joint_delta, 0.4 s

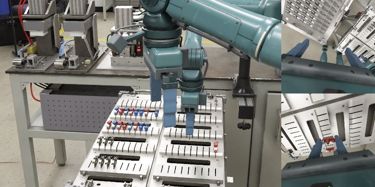R joints 95 51 -115 121 -99 70 90, 370 -199 882, 0 -1 -100, -32 -95 0, 39. L joints 100 31 -81 77 -84 106 -133, 531 174 1118, 0 0 -100, 0 -100 0, 110. Torso joints 412. Base. Camera 681 889 1432, -14 -92 -37, -99 16 -2

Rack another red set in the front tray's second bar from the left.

R455441484547429483628461 L498501500502499498501500 T502 B500500500
